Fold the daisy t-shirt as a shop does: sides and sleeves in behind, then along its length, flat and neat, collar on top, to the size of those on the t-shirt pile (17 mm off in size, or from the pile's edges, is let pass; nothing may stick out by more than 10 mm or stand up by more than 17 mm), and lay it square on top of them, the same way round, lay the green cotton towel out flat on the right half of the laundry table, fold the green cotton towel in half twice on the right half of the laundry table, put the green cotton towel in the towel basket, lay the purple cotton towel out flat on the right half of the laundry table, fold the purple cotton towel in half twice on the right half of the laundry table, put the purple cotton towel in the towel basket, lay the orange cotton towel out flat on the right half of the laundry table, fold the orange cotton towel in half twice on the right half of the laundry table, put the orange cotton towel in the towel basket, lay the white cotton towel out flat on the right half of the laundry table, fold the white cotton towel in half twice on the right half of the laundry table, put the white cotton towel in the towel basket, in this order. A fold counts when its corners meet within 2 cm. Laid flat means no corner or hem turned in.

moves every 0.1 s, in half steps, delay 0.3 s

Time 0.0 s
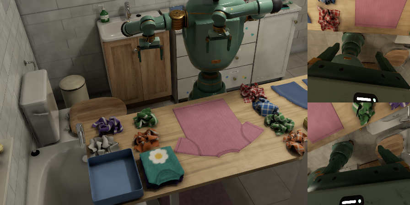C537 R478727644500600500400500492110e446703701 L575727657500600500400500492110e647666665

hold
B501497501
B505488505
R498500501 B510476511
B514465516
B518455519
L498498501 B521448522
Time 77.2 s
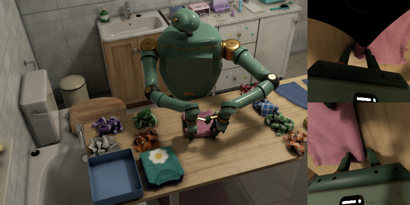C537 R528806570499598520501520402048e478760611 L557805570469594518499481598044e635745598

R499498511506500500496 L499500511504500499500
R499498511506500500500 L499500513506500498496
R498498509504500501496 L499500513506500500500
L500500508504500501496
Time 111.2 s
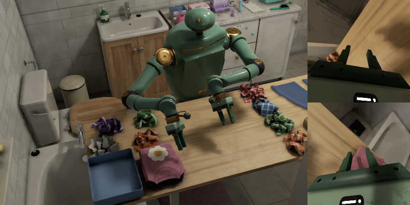C537 R511773513525577442457455422040e448754592 L575775554527573437442564550050e623738625

R417508469511526478500
R412510468511526478500
R410510469511526478500
R414510468510526476500
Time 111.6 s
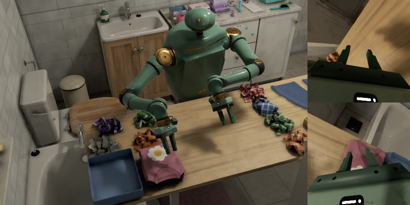C537 R498773508523579443435469430040e445753594 L575775554527573437442564550050e623738625

R421510468510526476500
R427510470511526478500
R437510474511528478500
R444514478511528478500
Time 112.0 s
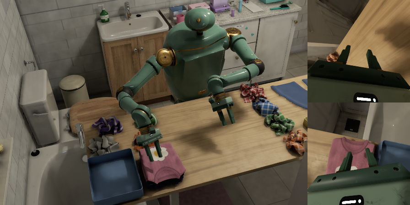C537 R479776501526579445419487443040e441751597 L575775554527573437442564550050e623738625

R447524475509524481500
R450532470508522483500
R464536475505518488500
R479534485504512493500
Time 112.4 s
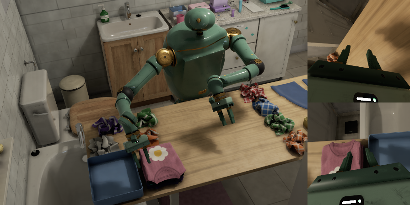C537 R465779496529579446409505459040e442750596 L575775554527573437442564550050e623738625

R490520494501506498500
hold
hold
hold
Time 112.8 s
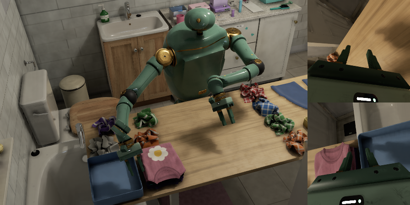C537 R459787491530579446406515470040e446752593 L575775554527573437442564550050e623738625

R501498502
hold
R498504499
R495512497
R498520492
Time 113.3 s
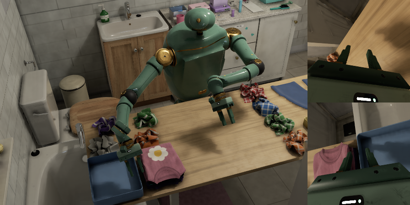C537 R458787491529579446406514470040e447753593 L575775554527573437442564550050e623738625

R499524490
R500524492
R501522496
R501520498
